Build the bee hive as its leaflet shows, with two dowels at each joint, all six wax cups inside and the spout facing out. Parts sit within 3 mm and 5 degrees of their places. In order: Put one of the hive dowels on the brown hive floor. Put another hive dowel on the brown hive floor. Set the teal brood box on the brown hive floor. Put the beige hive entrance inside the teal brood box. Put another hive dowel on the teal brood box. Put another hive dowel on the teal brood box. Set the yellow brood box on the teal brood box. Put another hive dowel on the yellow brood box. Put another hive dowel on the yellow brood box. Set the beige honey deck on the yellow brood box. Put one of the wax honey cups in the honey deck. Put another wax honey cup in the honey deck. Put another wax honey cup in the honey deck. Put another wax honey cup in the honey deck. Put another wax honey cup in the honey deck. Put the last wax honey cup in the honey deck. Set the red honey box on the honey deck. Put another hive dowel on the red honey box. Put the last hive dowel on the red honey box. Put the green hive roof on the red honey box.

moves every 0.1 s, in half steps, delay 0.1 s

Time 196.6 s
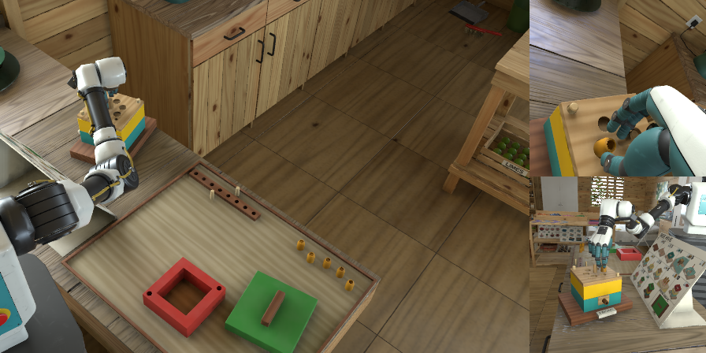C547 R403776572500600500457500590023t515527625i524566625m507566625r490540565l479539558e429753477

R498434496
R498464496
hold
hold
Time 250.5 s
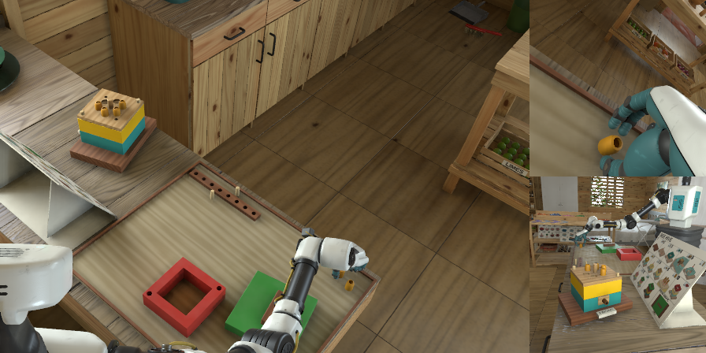C547 R583812457500600499566500575030t515525624i524570625m506570625r490540566l478539559e525763370

Rt500504500i500495500m500495500
Rt500504500i500495500m500495500
Rt500504500i500495500m500495500
Rt500504500i500495500m500495500
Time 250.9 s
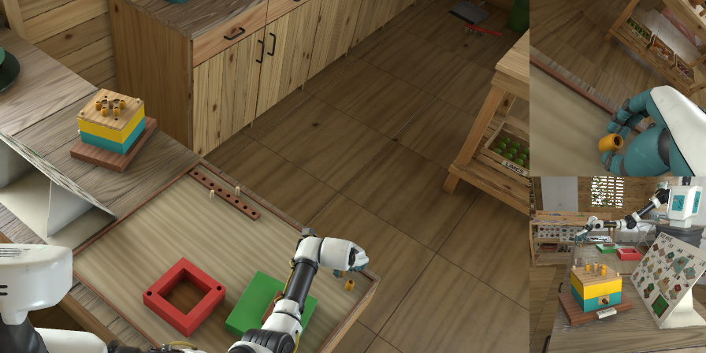C547 R583812457500600500566500575019t515530624i524564625m506564625r490540566l478539559e525763370

R498492498t500499500m500501500
R498488498t501505498i499498499m500498499
R496478498t501510497i499497499m500497498r500501498l501500498
R496464498r500500497
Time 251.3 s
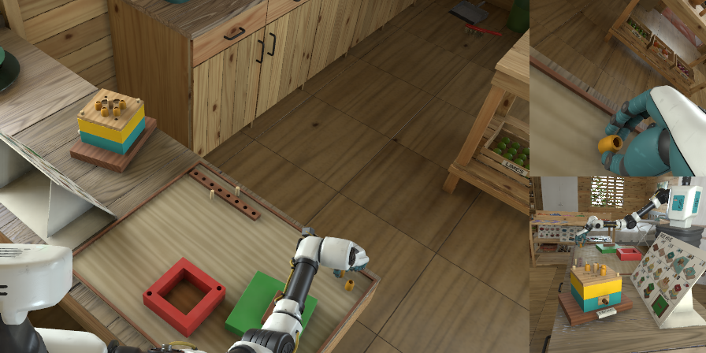C547 R583812457500600499566500575017t515530625i524561626m506563625r490540566l478539559e525763370

R498450498i499496499m500496499r500500497l501500497
R500436498500500502500r500500497
R500422498500496502500m500496498r500500497l500500498
R502410500500490500500r500500497l500500498
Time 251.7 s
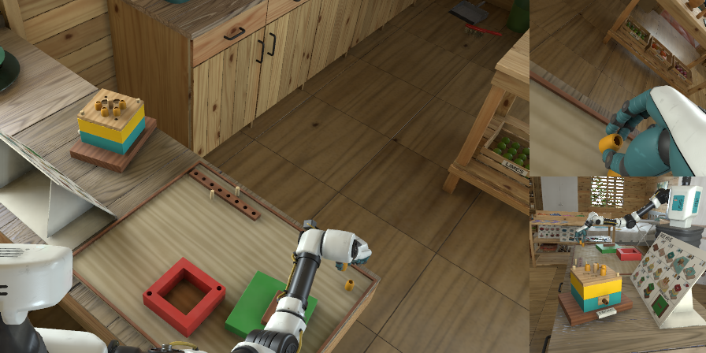C547 R583803457500600500566500575015t515532624i524562626m506562626r490540563l479539556e527761369

R504402500500484500500
R504402502500482500500i499495498m500496499r500501497l501501498
R504400502500480500500t501509497l500501498
R504398500500482500500m500495498r500501498l500501498
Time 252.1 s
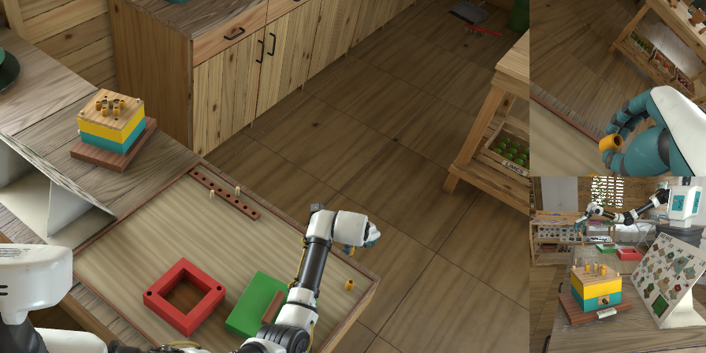C547 R584784458500600500559500581015t515532624i524562626m506562625r490540560l479540554e532755370

R512414498500484502500r500501498l500501498
R522434505500488500500t501509498
R522460507500492500500r499501499l500501499
hold
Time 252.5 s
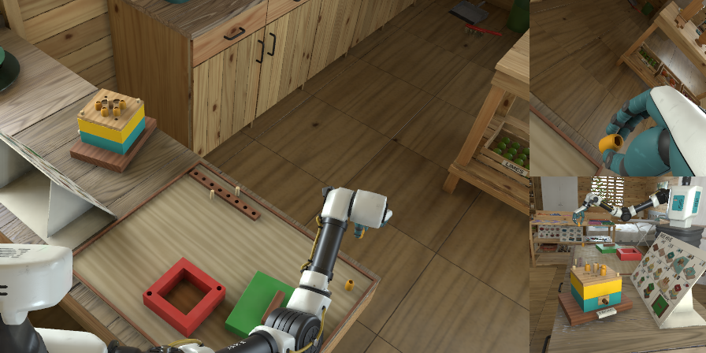C547 R587767458500600499549501587015t515532624i524561625m507562625r490541557l479541551e536746374

R500494498t501511497r499501499
Rr500502499
hold
Rt501511497i499495498
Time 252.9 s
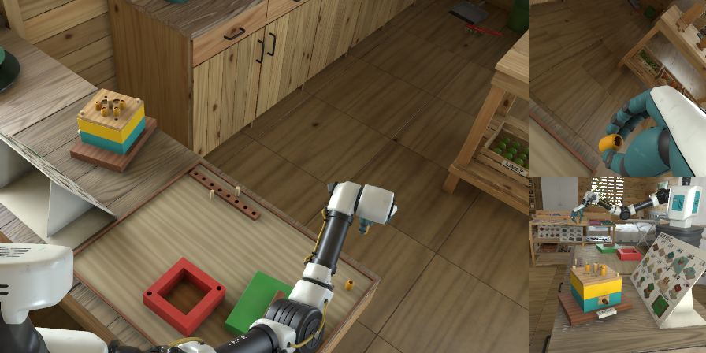C547 R589765459500600499547501588015t515532624i524561625m507562625r490542556l478542551e536744376

hold
B502502504
B510510516
B519521532
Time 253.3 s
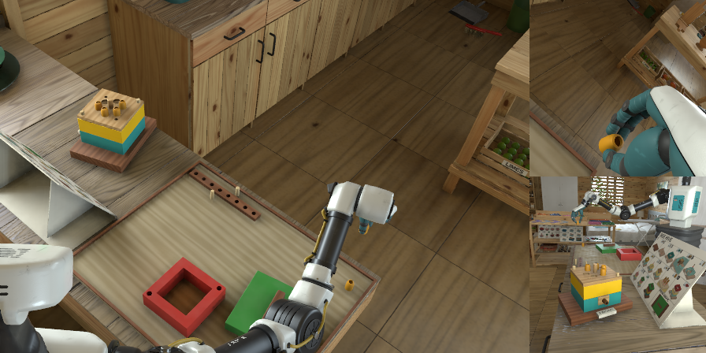C547 R588765460500600500547501588015t515532624i524561625m507562625r490543556l478542551e536744376

R487496509 B527531546
B534539557
B537543563
B537543564
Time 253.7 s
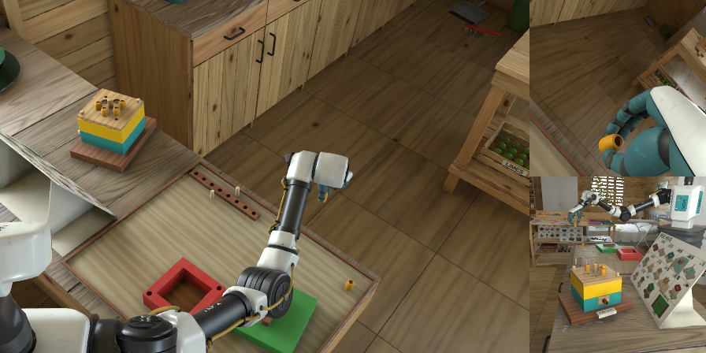C547 R558765490500600500535500594015t515532624i524561625m507562625r490543556l478542551e516745401

B533538558
B528533549
B520523535
B511512519
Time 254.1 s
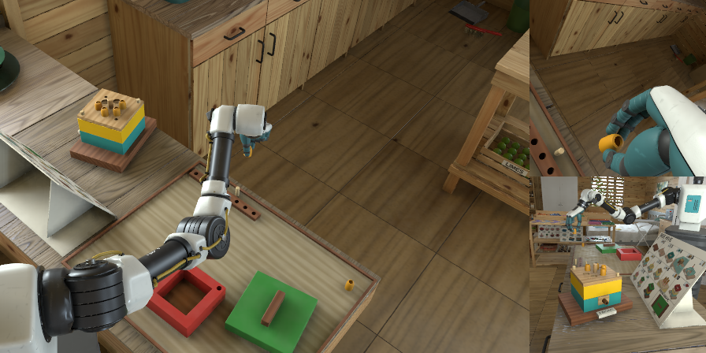C547 R510765525500600499518501598015t515532624i524561625m507562625r490543556l478542551e486744428

B505503508
B508501509
B516503518
B525506528
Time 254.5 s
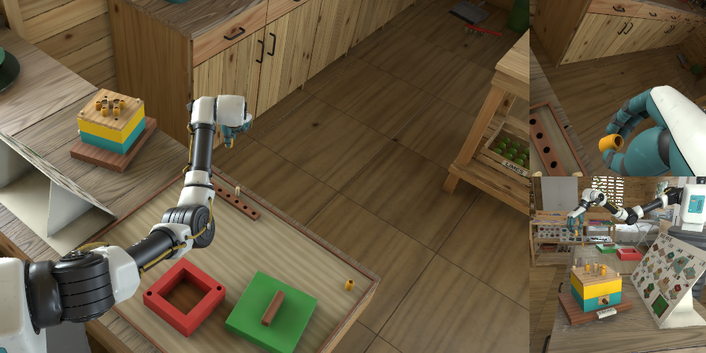C547 R500765531500600500514500599015t515532624i524561625m507562625r490543556l478542551e479744435

B532509536
B537511542
B541512546
B542512547
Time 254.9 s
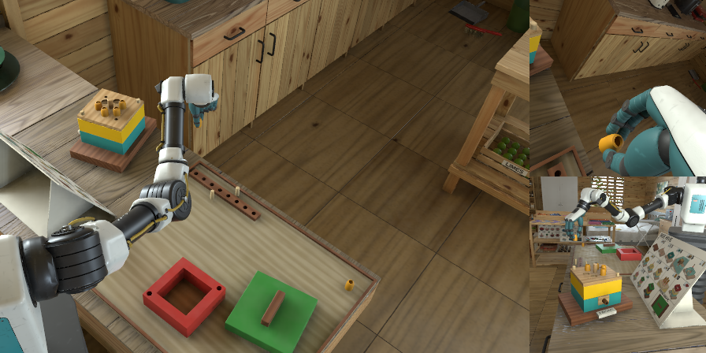C547 R471765553500600499503501600015t515532624i524561625m507562625r490543556l478542551e460744455

B541512547
B539511545
B535510541
B529508534
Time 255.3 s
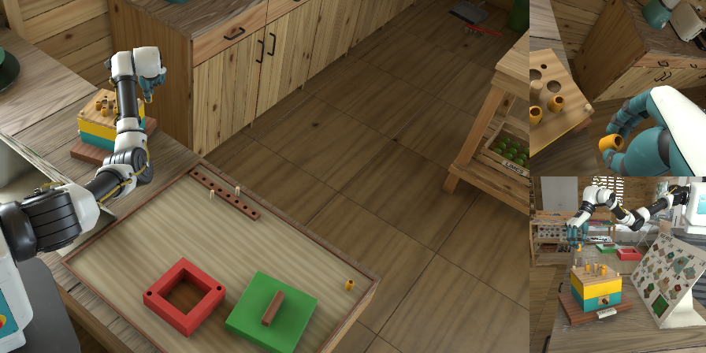C547 R432765577500600499489501599015t515532624i524561625m507562625r490543556l478542551e436744478

B522506526
B515504516
hold
hold
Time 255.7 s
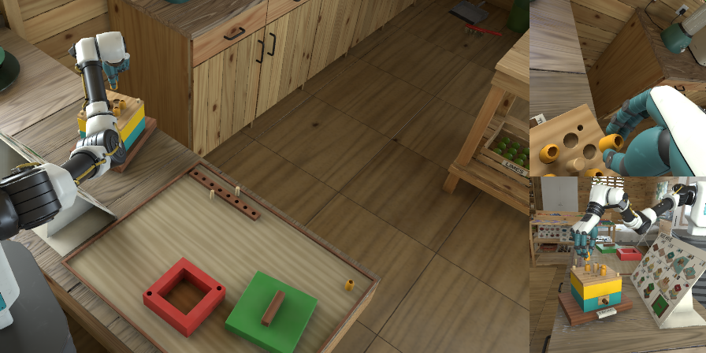C547 R407765588501600499481501598015t515532624i524561625m507562625r490543556l478542551e420744489

hold
hold
hold
hold
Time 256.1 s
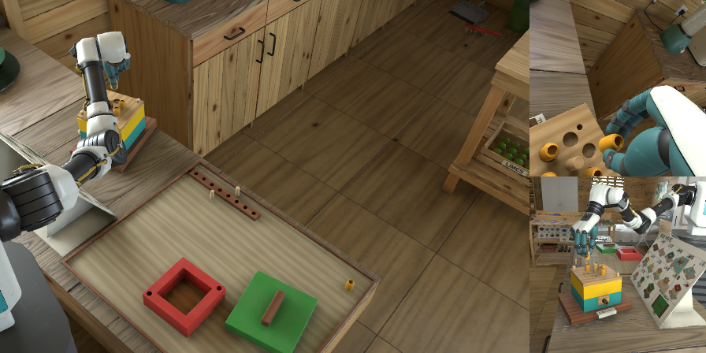C547 R409765587500600500481500598015t515532624i524561625m507562625r490543556l478542551e420744489

hold
hold
hold
R505516497
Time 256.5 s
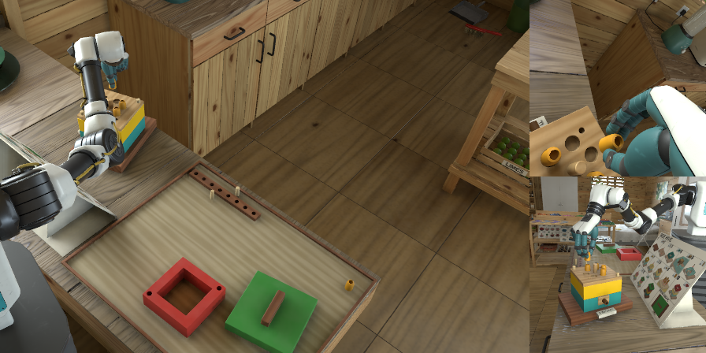C547 R407765588500600499481501598015t515532624i524561625m507562625r490543556l478542551e419744490

R507538498
R504548498
R500544500
R497534497
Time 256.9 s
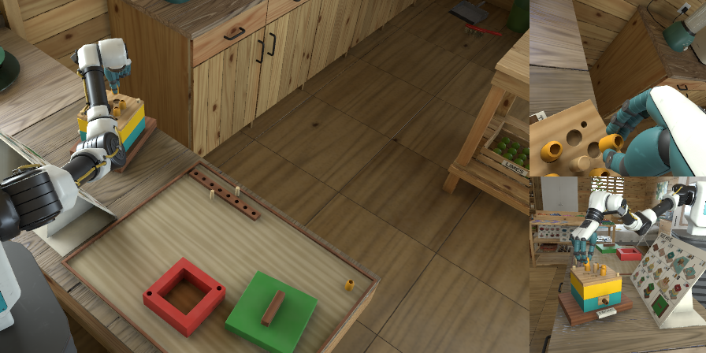C547 R409772588500600499481501598015t515532624i524561625m507562625r490543556l478542551e420746488

R497522495
R500508494
hold
hold
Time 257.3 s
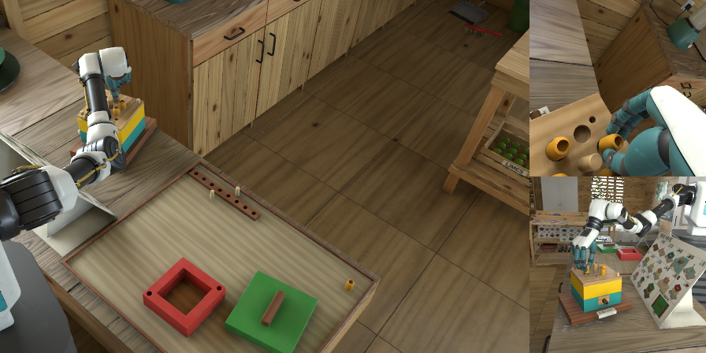C547 R409778588500600499481501598015t515532624i524561625m507562625r490543556l478542551e420748487

hold
R501496496t502511497i500496499m499494498
R501498496
R501500496
R501504496
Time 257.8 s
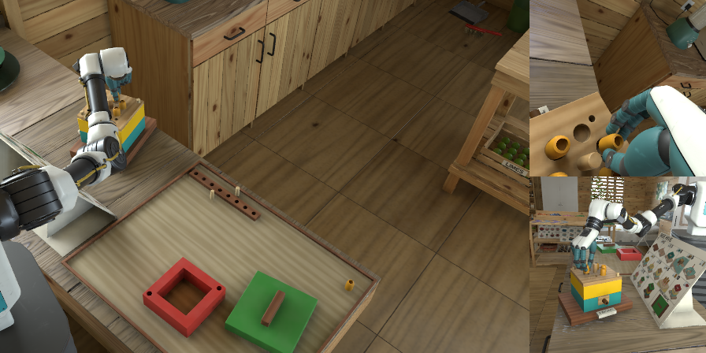C547 R409778588500600499481501598015t515532624i524562625m506562625r490543556l478542551e420748487

R501508496
R501508496
hold
hold
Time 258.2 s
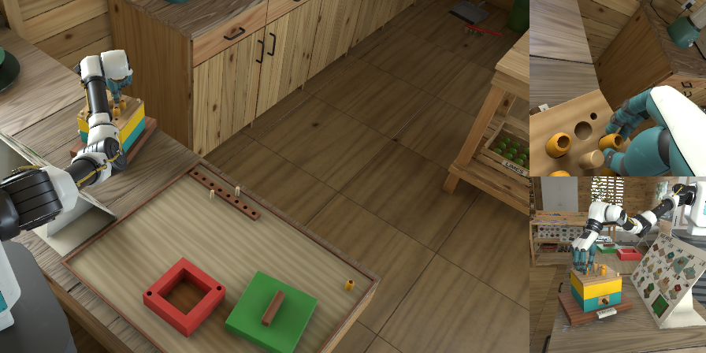C547 R409780588500600499481501598014t515532624i524562625m506562625r490543556l478542551e421749487

hold
hold
Rt500508498m500496499
Rt500503500i500499500m500499500
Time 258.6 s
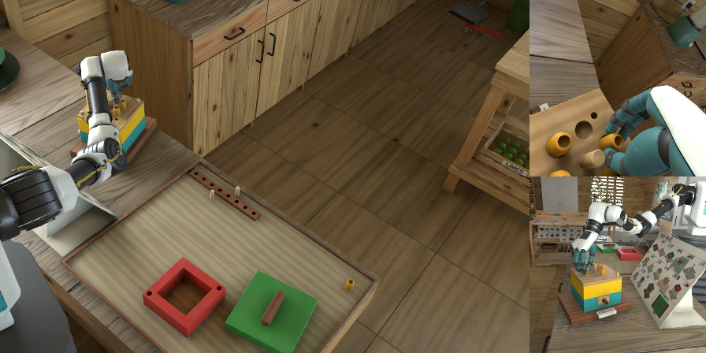C547 R409780588500600499481501598014t515532624i524562625m506562625r490543556l478542551e421749487

Rt500499500i500501500m500501500
Rt500497500i500503500m500503500
hold
hold
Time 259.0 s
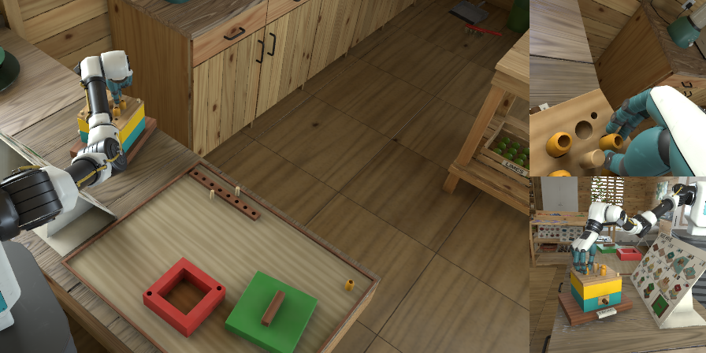C547 R409780588500600499481501598020t515529624i525564625m506565625r490543556l478542551e421749487

R498494496r500499502l500499501
R498488496t500499500i499501500r500498506l500499503
R498478496r500499504l500499503
R500464497m501501500r500498506l501498506
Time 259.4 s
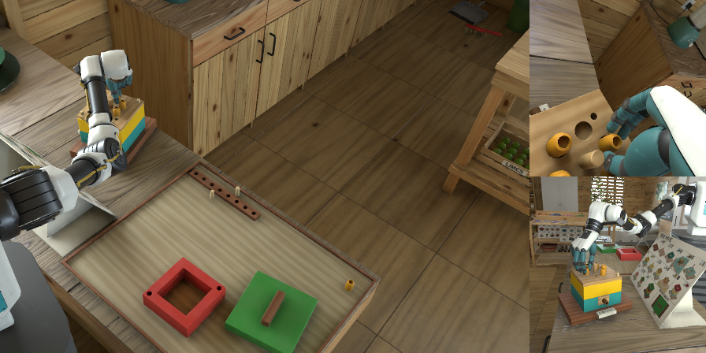C547 R409779588500600499481501598021t515529624i524565625m506565625r490542560l478541553e421749487

R498450496r500499505l500499503
R497432495l500500503
R497424495r500500502l500500502
R497446495r500500501
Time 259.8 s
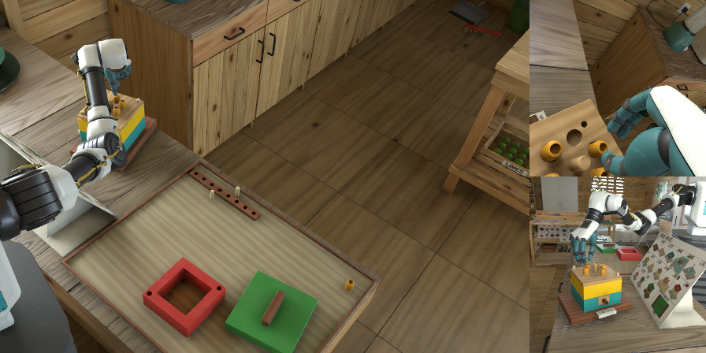C547 R409769588500600500481500598022t515528624i524565625m507566626r490541565l478540557e420746488

hold
Rl501500501
R500496497
hold
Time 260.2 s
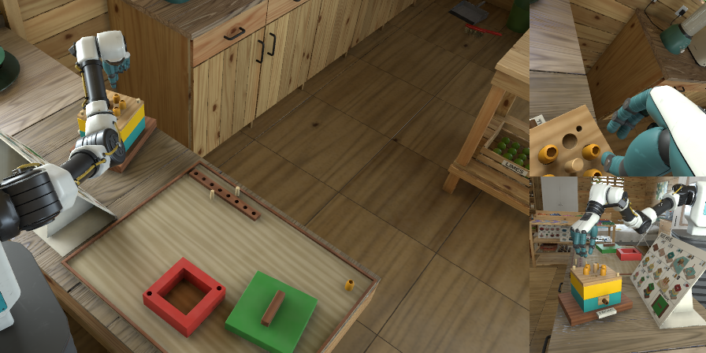C547 R409764588500600499481501598022t515528624i524565625m507566626r490541566l479539559e420744490

B497500497
B487498486
B473496472
B460495459
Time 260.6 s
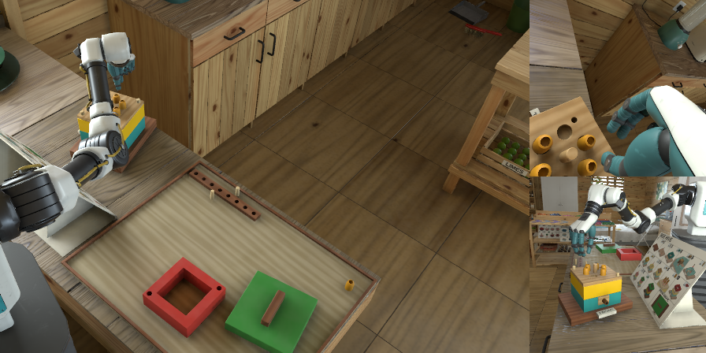C547 R415765585501600499484501599023t515528624i524566625m507566626r490541566l479539559e423744487

B450495449
B444495443
B443495441
B447495445
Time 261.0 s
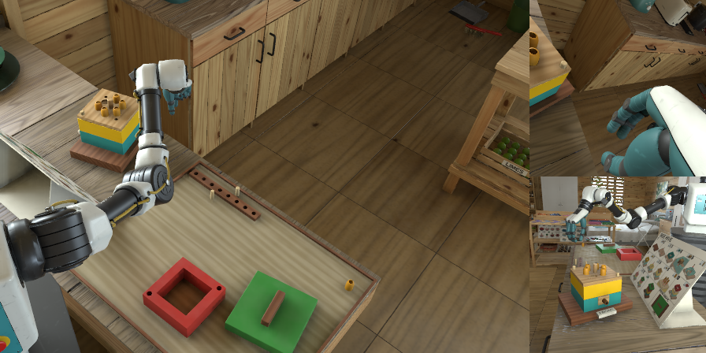C547 R463764556500600500500500600023t515528624i524566625m507566626r490541566l479539559e452744462

B455495452
B464496462
B477498476
B491499490
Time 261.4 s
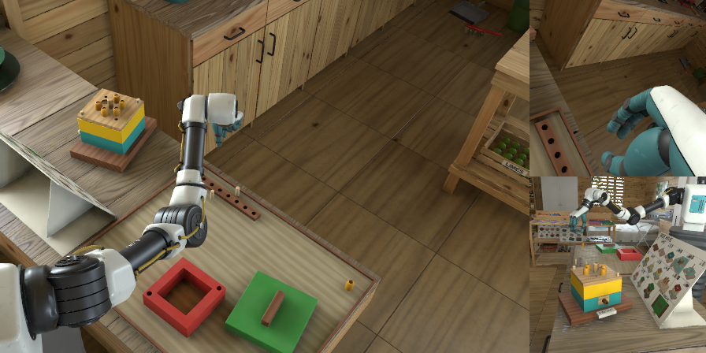C547 R496764528500600500513500599023t515528624i524566625m507566626r490541566l479539559e474744435

B497496494
B494491489
B489486481
B484482474
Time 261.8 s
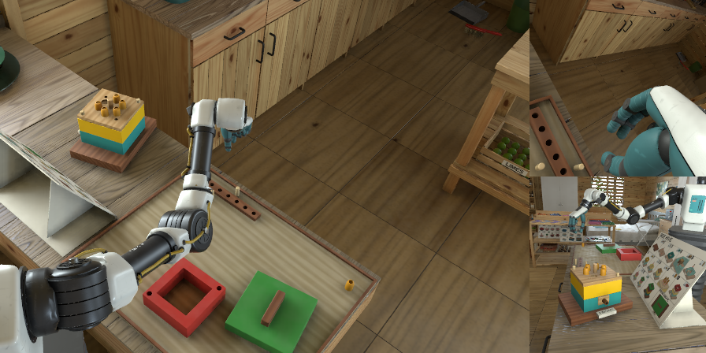C547 R503765526500600499516501599023t515528624i524566625m507566626r490541566l479539559e479744430

B480477468
B477474463
B475472460
B474471458
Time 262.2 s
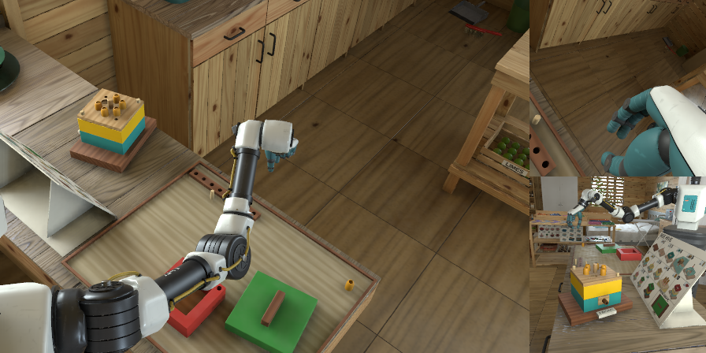C547 R535764506500600500526500596023t515528624i524566625m507566626r490541566l479539559e499744415

B475472459
B475473460
B477475463
B481478468
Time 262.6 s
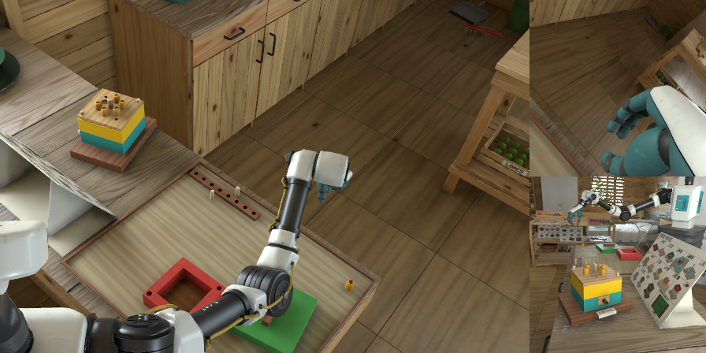C547 R568764481500600499538501592023t515528624i524566625m507566626r490541566l479539559e521744395

B484482474
B488486481
B493492488
hold
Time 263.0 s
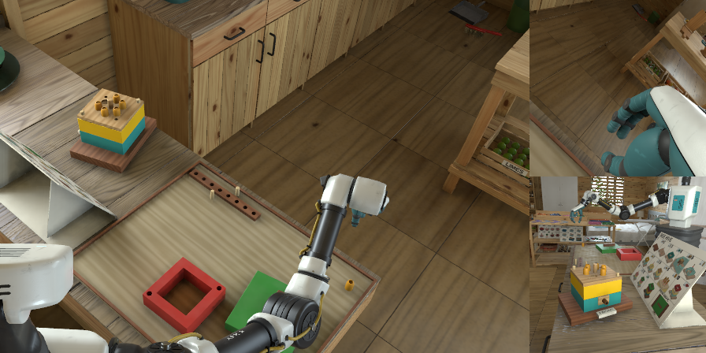C547 R586764463500600500545500589023t515528624i524566625m507566626r490541566l479539559e534744380

hold
hold
hold
hold
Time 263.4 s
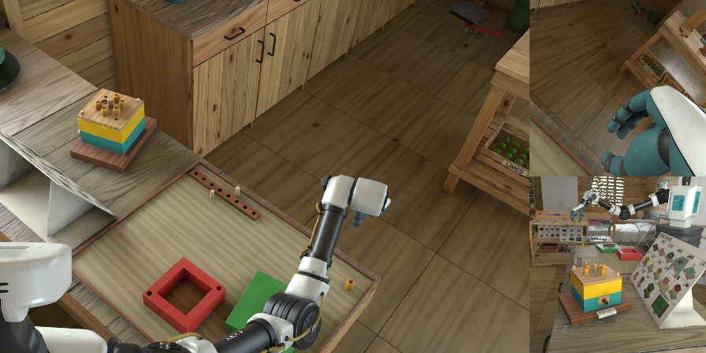C547 R585764464500600499545501589023t515528624i524566625m507566626r490541566l479539559e535744379

hold
hold
hold
hold
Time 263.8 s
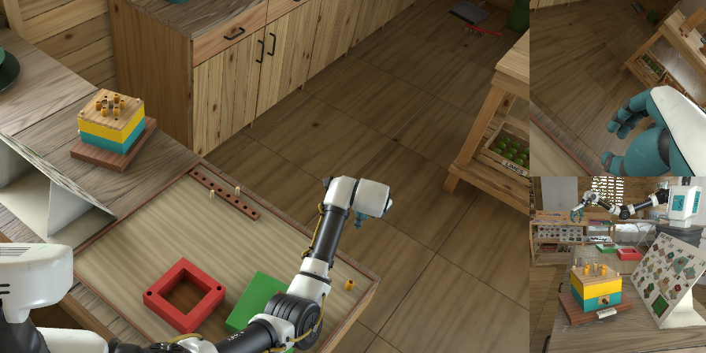C547 R586764463500600500545501589023t515528624i524566625m507566626r490541566l479539559e535744379

R507502462500506500500t500492500i500508500m500507500
R515514429500512500500
R513542425500516500500
R506572446500518500500
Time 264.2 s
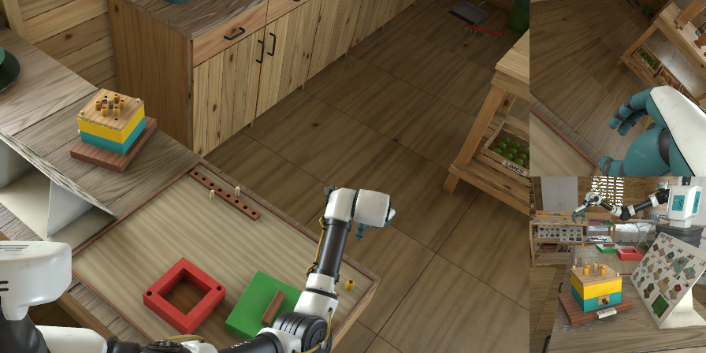C547 R588767455500600499550500587036t515522624i524572625m507572626r490541566l479539559e540746370

R498594468500520500500
R493600481500520500500
R493594485500518500500
R495586486500514500500
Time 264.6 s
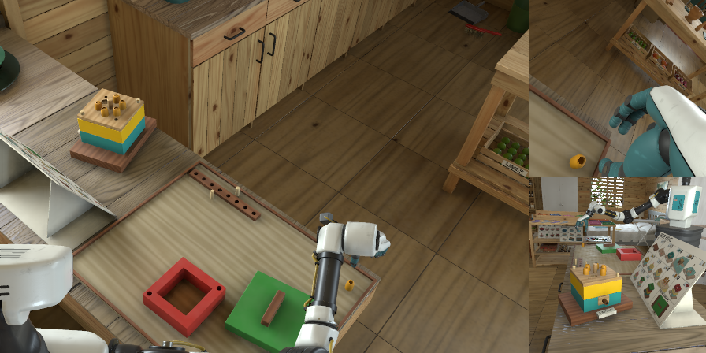C547 R588787448500600500562500579038t515520624i524573625m507573626r490541566l479539559e542754358

R497568488500508500500
R499550490500504500500
R498526494
hold
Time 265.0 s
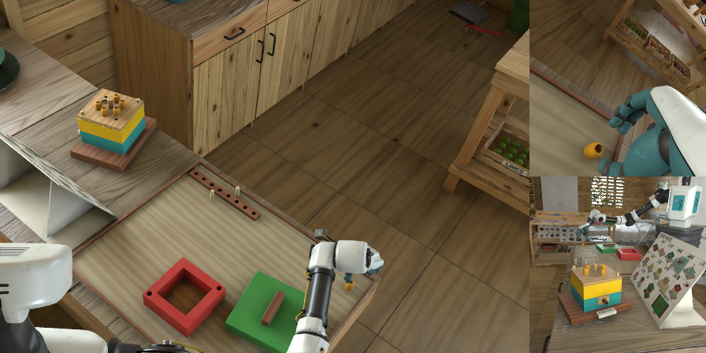C547 R588801446499600499566501575038t515520624i524573625m507573626r490541566l479539559e538760355

hold
hold
R498514500
R498532502500502498500
R498540502
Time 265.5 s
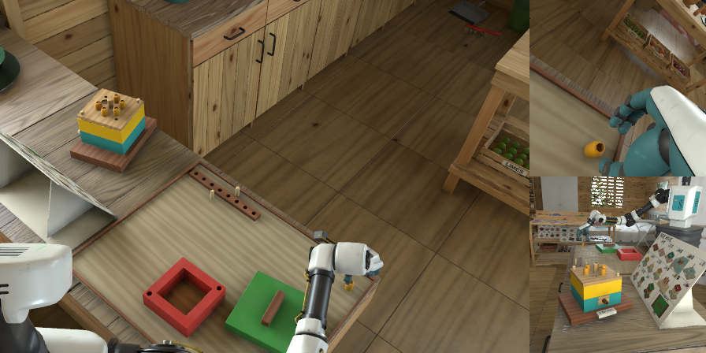C547 R588802446500600500566501575038t515520624i524573625m507573626r490541566l479539559e537761355

R498534502
R496528502
R498520500
R498508498
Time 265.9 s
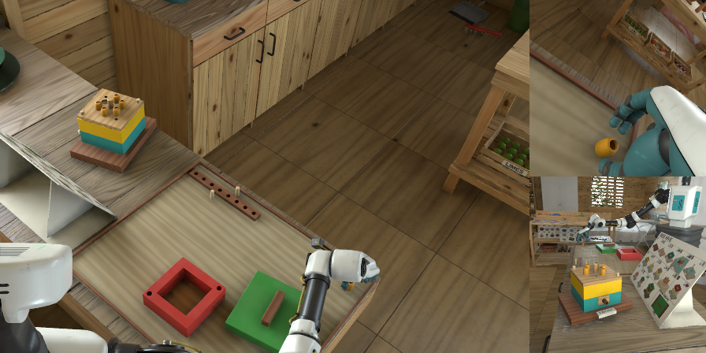C547 R588811447500600499567500575038t515520624i524573625m507573626r490541566l479539559e534763358

R498500498
hold
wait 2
Rt500506500i500496500m500494500
hold
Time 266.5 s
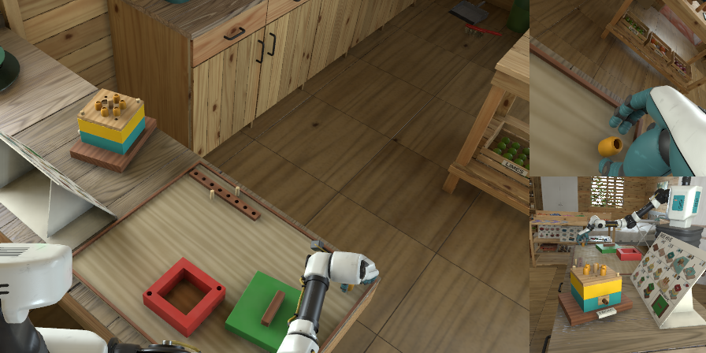C547 R588812447500600500567500575038t515520624i524573625m507573626r490541566l479539559e533764358

Ri500496500m500494500
Rt500504500i500496500m500494500
Rt500504500i500496500m500494500
Rt500504500i500496500m500494500
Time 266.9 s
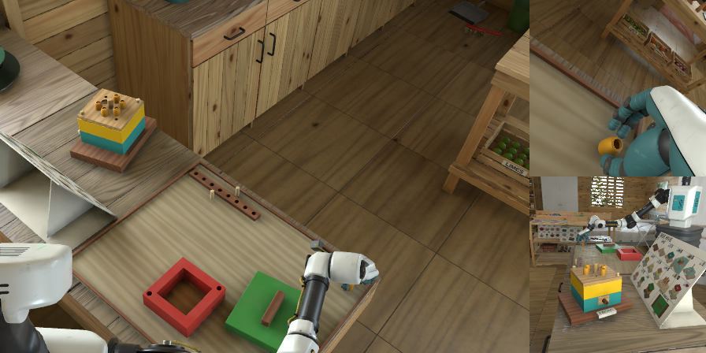C547 R588812447500600500567500575026t515526624i524569625m507566626r490541566l479539559e533764358

Rt500504500i500496500m500494500
Rt500499500i500496500m500499499
R496492498i500496500
R496488498i500495500
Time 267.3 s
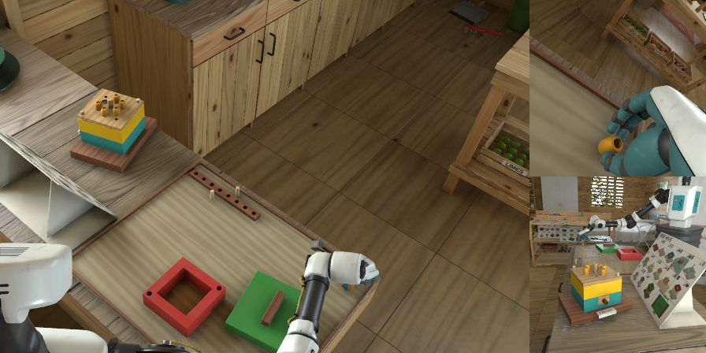C547 R588812447500600500567500575019t515528625i524563625m507561626r490541566l479539559e533764358

R496478500i500495500
R496468500i500495500
R498450500i500495500
R498430500500498500500t500504499i500499499
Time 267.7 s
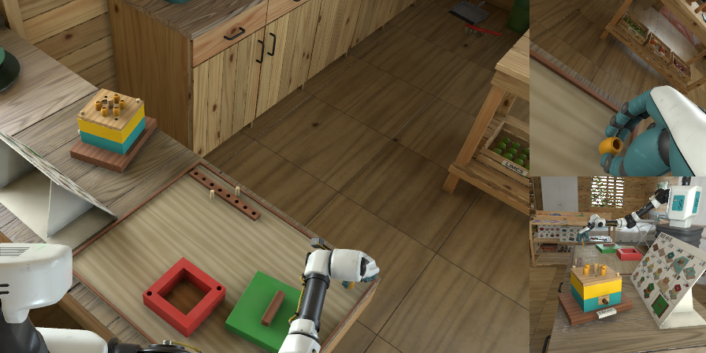C547 R588809447500600500567500575018t515527625i524558626m507561625r490541566l479539559e534763357

R498412504500496500500t501509498i499498499m499497499r500500498l500500499
R495400510500494500500t501508498i499499499m499498499r500500497l500500497
R497396514500492502500i499497499
R499396514500490502500t501506499i499496499m500497499r500500497l501500498
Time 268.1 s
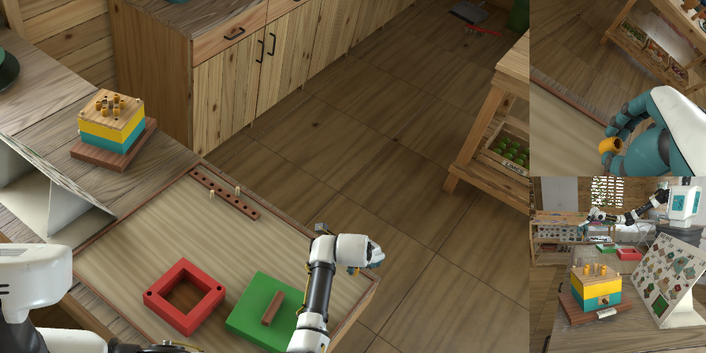C547 R588793448500600500565500576015t515529624i524558626m506561625r490541564l479539558e539758357

R501398518500488500500t501507499i499495499m500496499r500500497l501501498
R502396524500488500500l501501498
R503414538500490500500t500508498i499495498r500500497l500500498
R498446552500494500500l500500498
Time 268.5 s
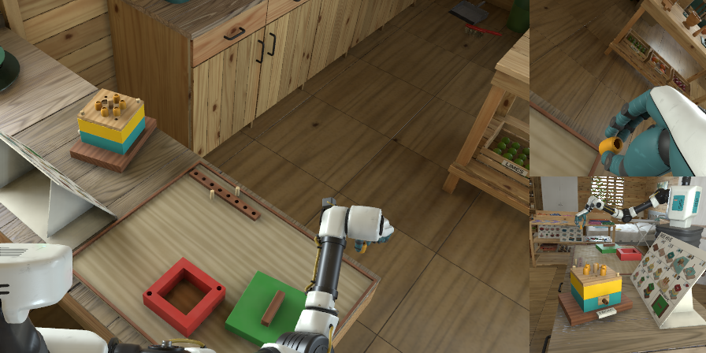C547 R589771453500600500559500581015t515529624i523558626m506561625r490540561l479540555e541750365

R495474548500496500500t501509498r500501497l500500498
R494488526t501510497m500496498l500501498
Rt501509498
R498496494500500498500t501508499r499501499l500501499
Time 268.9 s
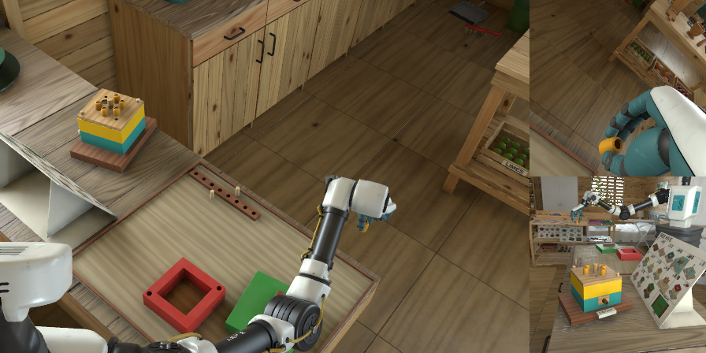C547 R589765462499600499556501583014t515529624i523557625m506561625r490541558l479540552e535744378

Rm500496499
Rt501508498r500501499 B500501501
B504505509
B510514524
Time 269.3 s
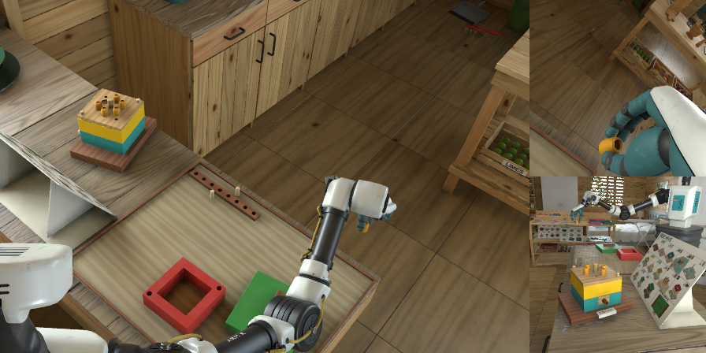C547 R589765461500600499556501583015t515529625i523557625m506560625r490542557l478541552e535744378

B517523540
B522531553
B525537562
B527541568
